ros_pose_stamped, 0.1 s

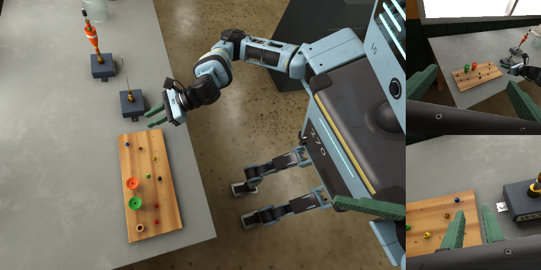R 620 -254 82, 83 2 -56, 3 -100 0, 28. L 423 177 414, 74 -50 -44, -56 -83 -1, 110. Base. Camera 633 117 680, -25 -42 -87, -96 25 15
right_pose: {position: {x: 0.6201, y: -0.2537, z: 0.0818}, orientation: {x: -0.884, y: -0.012, z: -0.468, w: 0.006}}
right_gripper: {position: 0.0276}
left_pose: {position: {x: 0.4234, y: 0.1767, z: 0.4145}, orientation: {x: 0.811, y: -0.251, z: 0.507, w: 0.153}}
left_gripper: {position: 0.1100}
base: {forward: 0.0000, left: 0.0000, turn_left: 0.000}

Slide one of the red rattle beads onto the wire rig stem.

right_pose: {position: {x: 0.6188, y: -0.2010, z: 0.0768}, orientation: {x: -0.883, y: -0.043, z: -0.467, w: 0.022}}
left_pose: {position: {x: 0.4232, y: 0.1768, z: 0.4145}, orientation: {x: 0.810, y: -0.251, z: 0.507, w: 0.153}}
base: {forward: -0.0001, left: 0.0000, turn_left: 0.000}
